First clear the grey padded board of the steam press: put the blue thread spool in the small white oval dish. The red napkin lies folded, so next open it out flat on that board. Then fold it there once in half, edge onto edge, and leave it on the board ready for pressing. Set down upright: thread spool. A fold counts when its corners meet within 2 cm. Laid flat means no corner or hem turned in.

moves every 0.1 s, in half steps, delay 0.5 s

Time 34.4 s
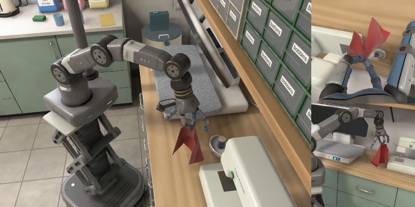C543 R527670410521595479555506583000t500495622i600500605m500507622r448500623e454621454

hold
hold
hold
hold
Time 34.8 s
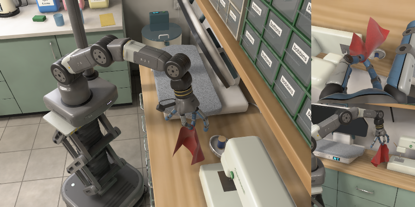C543 R527670410521595479555506583000t500495622i600500605m500507622r448500623e454621454

hold
hold
R496496502498496503500
R495494506495494506500
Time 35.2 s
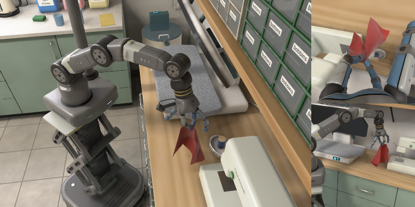C543 R527670410521595479555506583000t500495622i600500605m500507622r448500623e454621454

R495494514491490511500
R491492518488484516500
R491490521485482519500
R491488521485482519500
R490490523485480519500
